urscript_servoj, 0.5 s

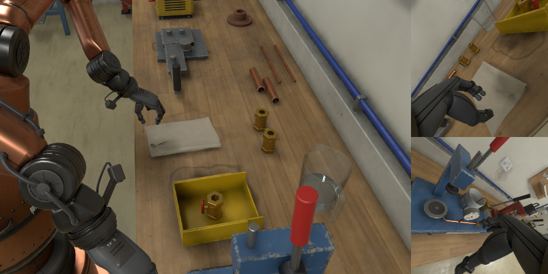R joints -34 51 -21 84 -38 23 50, 612 3 277, 0 0 -100, 100 0 0, 81, tips 13 -10 103, 18 89 104, 3 90 105, -11 90 102. L joints 127 60 62 144 17 -51 -82, 199 449 80, 1 0 -100, -72 -69 0, 28, tips 12 -19 104, 20 -60 106, 5 -60 105, -8 -34 56. Torso joints 265. Camera 844 -148 827, -43 59 -69, 80 59 1
servoj([-0.5872, 0.8827, -0.3621, 1.4625, -0.6635, 0.4018, 0.8650]) # right
rq_move(0) # right
set_thumb([0.013, -0.010, 0.103]) # right
set_index([0.018, 0.089, 0.104]) # right
set_middle([0.003, 0.090, 0.105]) # right
set_ring([-0.011, 0.090, 0.102]) # right
servoj([2.2108, 1.0445, 1.0843, 2.5125, 0.3050, -0.8900, -1.4388]) # left
rq_move(167) # left
set_thumb([0.012, -0.019, 0.104]) # left
set_index([0.020, -0.060, 0.106]) # left
set_middle([0.005, -0.060, 0.105]) # left
set_ring([-0.008, -0.034, 0.056]) # left
set_torso([0.265])

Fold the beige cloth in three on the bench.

servoj([1.9500, 1.0626, 1.0195, 2.5126, 0.5510, -1.4395, -0.8195]) # left
set_thumb([0.012, -0.019, 0.105]) # left
set_middle([0.005, -0.059, 0.105]) # left
set_ring([-0.008, -0.034, 0.055]) # left
